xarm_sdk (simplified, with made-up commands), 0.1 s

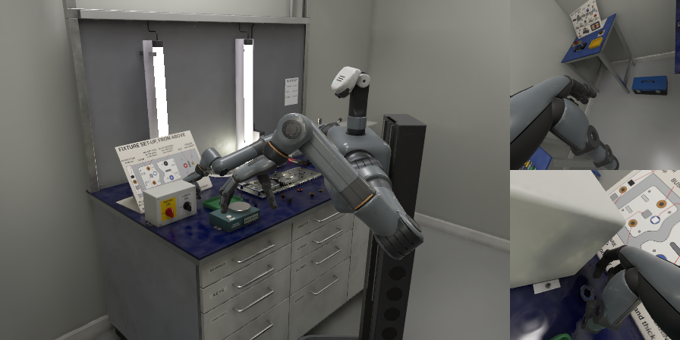R 695 -306 19, 1 1 -100, 100 -5 1, 22, tips 17 19 107, 26 73 109, 6 44 75, -13 40 67. L 405 451 327, 0 0 -100, -100 0 0, 96, tips 17 13 122, 29 -106 123, 6 -107 125, -18 -107 121. Base. Camera 380 1399 733, 1 -95 -32, -100 -1 0
right.set_servo_cartesian([695.3, -305.7, 19.4, 179.6, -0.7, 86.9])
right.set_gripper_position(199)
right.move_thumb(17.4, 19.4, 107.4)
right.move_index(26.3, 73.0, 109.2)
right.move_middle(5.6, 43.8, 74.9)
right.move_ring(-13.1, 40.0, 66.9)
left.set_servo_cartesian([404.6, 451.3, 326.5, -180.0, 0.0, -90.0])
left.set_gripper_position(850)
left.move_thumb(16.9, 12.7, 121.9)
left.move_index(29.1, -106.0, 123.5)
left.move_middle(5.6, -106.9, 124.6)
left.move_ring(-18.0, -107.0, 121.0)
base.move(0.0, 0.0, 0.0)

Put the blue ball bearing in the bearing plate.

right.set_servo_cartesian([695.5, -306.1, 7.7, 179.5, -0.7, 86.8])
right.set_gripper_position(197)
right.move_thumb(17.5, 19.0, 107.8)
right.move_index(26.3, 72.7, 109.1)
right.move_middle(5.6, 43.7, 74.6)
right.move_ring(-13.1, 40.0, 67.0)
left.set_servo_cartesian([405.0, 451.4, 326.4, -180.0, 0.0, -90.0])
base.move(-0.1, 0.0, 0.0)
